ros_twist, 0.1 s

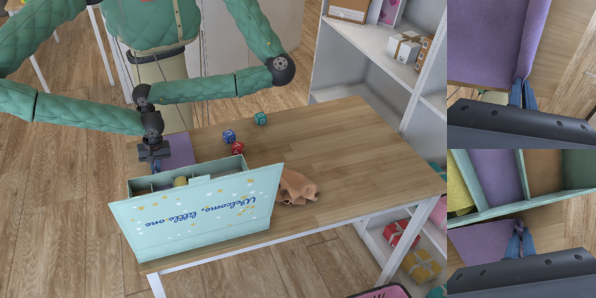R 563 -229 31, -1 -10 -100, -16 -98 10, 8. L 380 -203 30, -2 -9 -100, -15 -98 10, 5. Base. Camera 1492 -336 962, -67 28 -68, 42 91 -4

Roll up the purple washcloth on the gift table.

right_twist: {linear: {x: 0.009, y: 0.031, z: 0.041}, angular: {x: -0.63, y: 0.10, z: 0.02}}
right_gripper: {position: 0.005}
left_twist: {linear: {x: -0.004, y: 0.022, z: 0.043}, angular: {x: -0.62, y: 0.10, z: 0.01}}
left_gripper: {position: 0.000}
cmd_vel: {linear: {x: 0.000, y: -0.002}, angular: {z: -0.01}}
